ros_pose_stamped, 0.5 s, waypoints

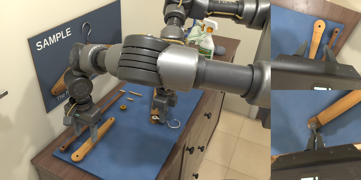R 432 39 39, 0 0 -100, -20 -98 0, 7. L 657 232 72, 0 0 -100, 98 -21 0, 55. Camera 327 781 675, 23 -80 -56, -96 -27 0
right_pose: {position: {x: 0.4316, y: 0.0387, z: 0.0393}, orientation: {x: 0.995, y: -0.100, z: 0.000, w: 0.001}}
right_gripper: {position: 0.0070}
left_pose: {position: {x: 0.6568, y: 0.2320, z: 0.0724}, orientation: {x: 0.779, y: 0.627, z: -0.001, w: 0.001}}
left_gripper: {position: 0.0554}

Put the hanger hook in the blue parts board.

right_pose: {position: {x: 0.4319, y: 0.0390, z: 0.0311}, orientation: {x: 0.995, y: -0.100, z: 0.001, w: 0.001}}
right_gripper: {position: 0.0010}
left_pose: {position: {x: 0.6568, y: 0.2316, z: 0.0725}, orientation: {x: 0.780, y: 0.626, z: 0.000, w: 0.002}}
